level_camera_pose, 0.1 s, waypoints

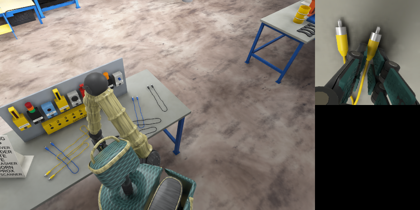R -403 1414 755, 0 100 0, -80 0 -60, 13. Base. Camera 1433, 1 76 65, 100 -1 0
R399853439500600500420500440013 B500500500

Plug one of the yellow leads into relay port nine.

R399846439500600500420500440000
